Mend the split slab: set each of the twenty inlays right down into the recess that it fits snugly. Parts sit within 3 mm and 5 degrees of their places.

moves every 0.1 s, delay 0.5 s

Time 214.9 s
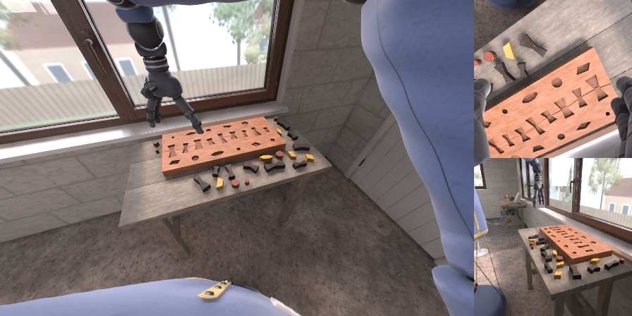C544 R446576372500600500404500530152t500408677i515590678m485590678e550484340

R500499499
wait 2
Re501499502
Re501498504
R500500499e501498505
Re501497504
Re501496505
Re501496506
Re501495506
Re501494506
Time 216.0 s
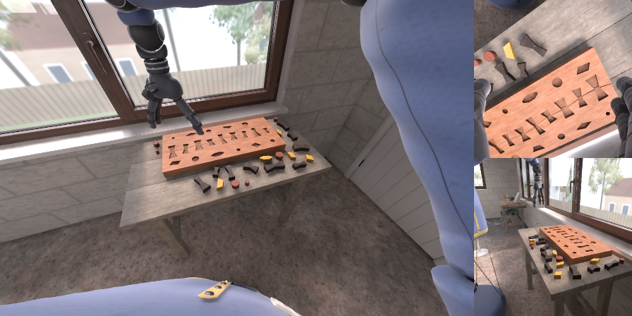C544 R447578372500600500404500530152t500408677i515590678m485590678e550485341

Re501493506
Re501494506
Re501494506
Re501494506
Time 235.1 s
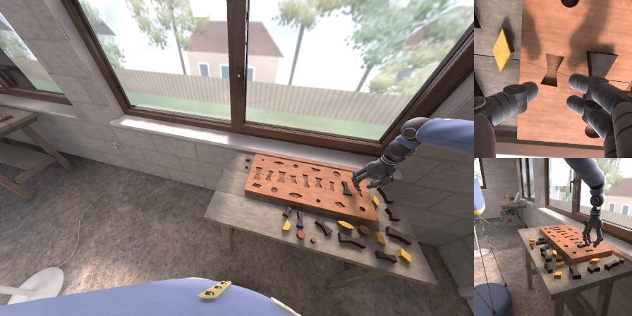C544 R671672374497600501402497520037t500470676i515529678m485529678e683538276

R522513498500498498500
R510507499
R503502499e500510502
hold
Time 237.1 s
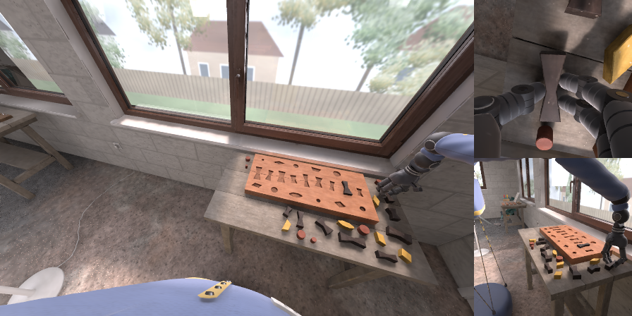C544 R707688371500600500400500508015t500479676i515516678m485518678e683551276

R498486500i500489496
R495477501t500513495m500489496
R481466503500501500500
R466459505e499479500
R449468508499501500500
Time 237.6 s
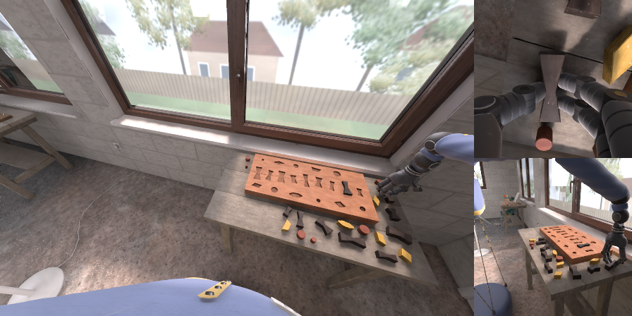C544 R707687371500600500400500508011t500481676i515514678m485516678e683550275

R437482511499502500500
R434495512499502500500
R435500513500502501500e490503522
R434500512500502501500e489501523
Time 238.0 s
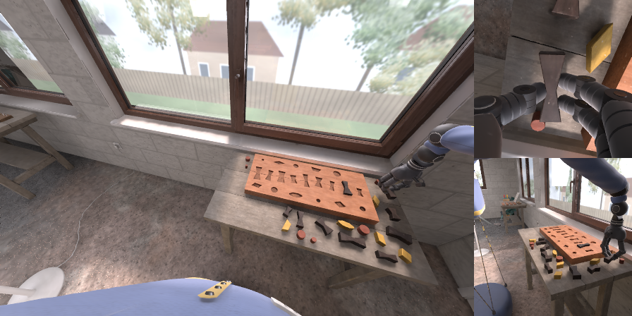C544 R701677372500600501400500509011t500482676i515514678m485516678e684546273

R433498512500502501500e486503527
R435497511500502500500e486503526
R435495512500502500500
R434495513500502501500
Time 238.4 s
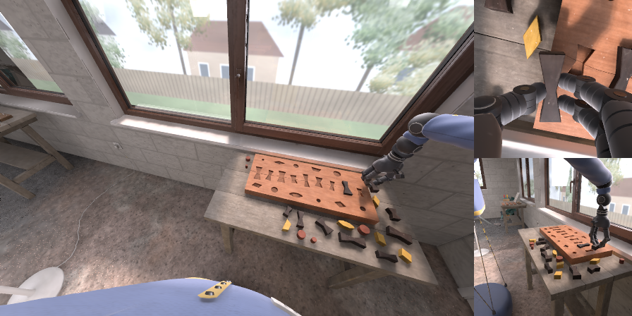C544 R675670377501600500401501512011t500482676i515514678m485516678e683541276

R433497513500502501500e479505533
R433499513500502501500e476504535
R435500513500502501500e473506536
R445507510500502500500e477511530
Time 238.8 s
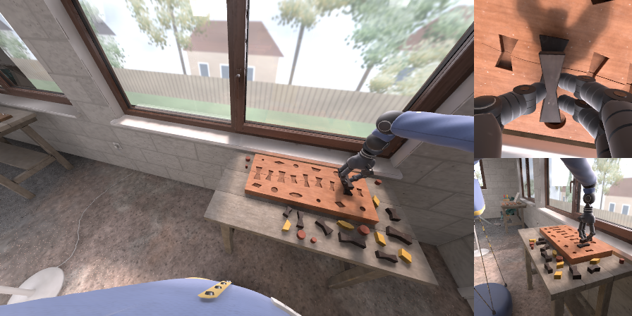C544 R647670383501600500401501515011t500482676i515514678m485516678e678541286

R457512506e482513523
R473511503500501501500e489511514
R487506502
R495502500
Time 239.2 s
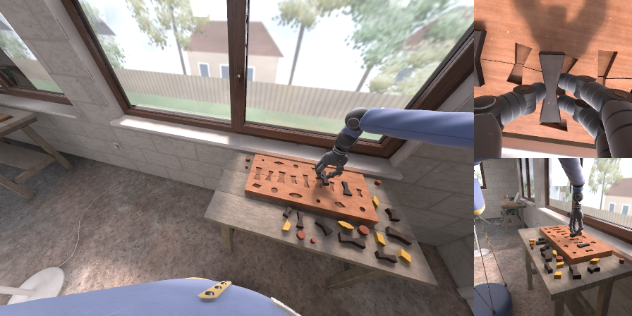C544 R614671390501600500402501518011t500482676i515514678m485516678e666543304

hold
hold
R499498500
hold
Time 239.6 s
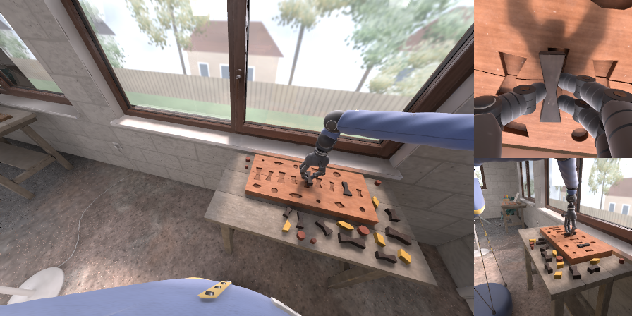C544 R602676392501600500402501520011t500482676i515514678m485516678e660547311

R498501499502501500500
R497503498503502501500
R497503497503502501500
R498502498
R499501499502501500500
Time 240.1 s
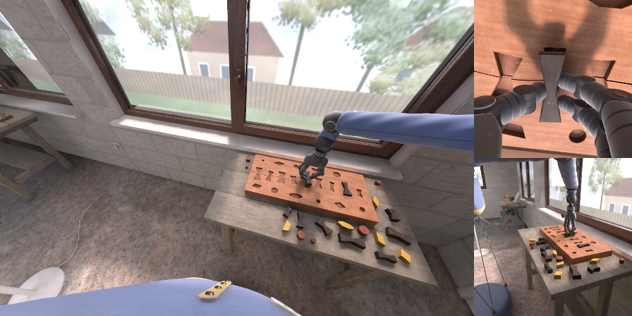C544 R601676392500600500402500520011t500482676i515514678m485516678e660548312

R499501499
R499500499500500500500
R498500498499500500500
R498500498498500500500
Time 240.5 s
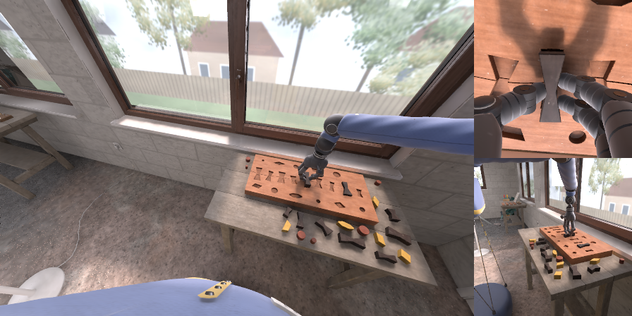C544 R601678391499600504403499522011t500482676i515514678m485516678e661549310

R499501498497500500500
R499500500497500501500
R499500500
R499500500
